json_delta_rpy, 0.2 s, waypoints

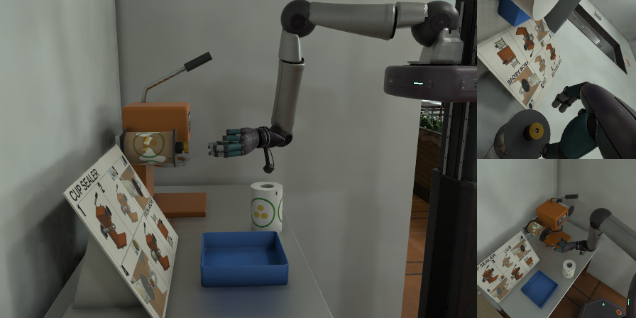R 616 -168 235, 98 -19 0, 19 98 0, 58, tips 15 11 125, 24 83 125, 7 83 125, -10 40 67, -22 39 60. Base. Camera 836 1015 476, -23 -95 -22, -97 24 0

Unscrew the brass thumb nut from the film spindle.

{"arm": {"position": {"x": 14.2, "y": -2.0, "z": 0.4}, "rotation": {"roll": 5.3, "pitch": -1.2, "yaw": -0.1}, "grip": 0.50, "thumb": {"thumb_x": 0.0, "thumb_y": 5.0, "thumb_z": 0.0}, "index": {"index_x": 0.0, "index_y": -4.9, "index_z": 0.0}, "middle": {"middle_x": 0.0, "middle_y": -4.9, "middle_z": 0.0}, "ring": {"ring_x": 0.0, "ring_y": 0.0, "ring_z": 0.1}, "little": {"little_x": 0.2, "little_y": 0.0, "little_z": 0.1}}, "base": {"forward": 0.0, "left": -0.1, "turn_left": 0.0}}
